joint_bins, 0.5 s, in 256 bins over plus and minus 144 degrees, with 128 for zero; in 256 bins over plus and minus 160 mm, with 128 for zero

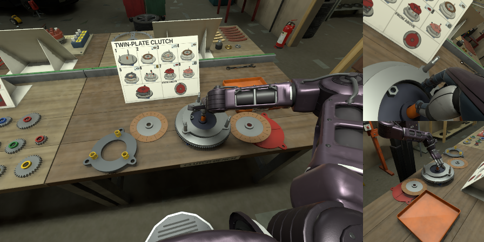R joints 90 55 -112 116 41 -65 95, 505 -204 949, 1 5 -100, 96 -28 -1, 27, tips 14 41 102, 20 84 106, 10 78 103, -5 64 100, -33 103 71. Torso joints 718. Base. Head -13 52. Camera 124 -20 1432, 60 -14 -79, -23 -97 0

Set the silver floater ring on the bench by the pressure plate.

128 127 129 128 128 125 131 95 128 126 129 127 131 127 125 131 129 126 130 129 128 128 128 128 128 128 128 128 128
